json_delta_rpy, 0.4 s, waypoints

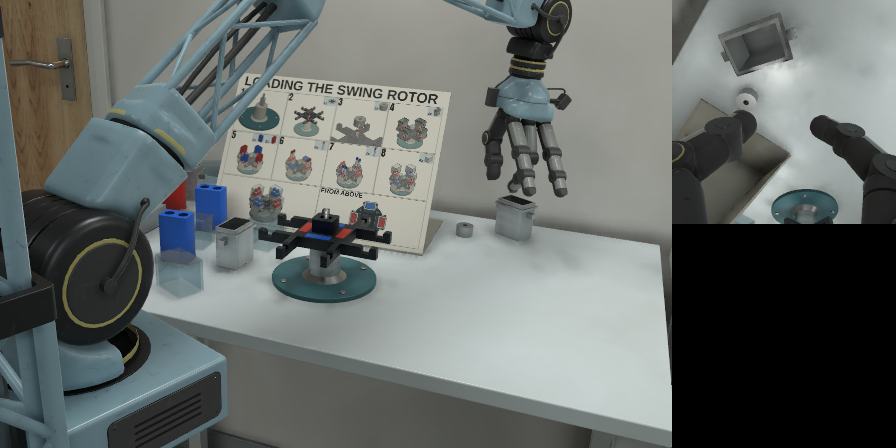R 877 -52 135, -8 5 -100, -50 -86 0, 47, tips 0 -36 176, 30 125 157, 0 34 178, -30 125 157. Base. Camera -278 -663 514, 70 61 -36, 67 -74 3

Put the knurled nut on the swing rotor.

{"arm": {"position": {"x": 1.1, "y": 58.7, "z": -79.1}, "rotation": {"roll": 0.1, "pitch": 0.5, "yaw": -14.0}, "thumb": {"thumb_x": 0.0, "thumb_y": -0.4, "thumb_z": 0.2}, "index": {"index_x": 0.0, "index_y": -0.7, "index_z": 0.8}, "middle": {"middle_x": 0.0, "middle_y": 0.1, "middle_z": -0.2}, "ring": {"ring_x": 0.0, "ring_y": -0.8, "ring_z": 0.8}}}
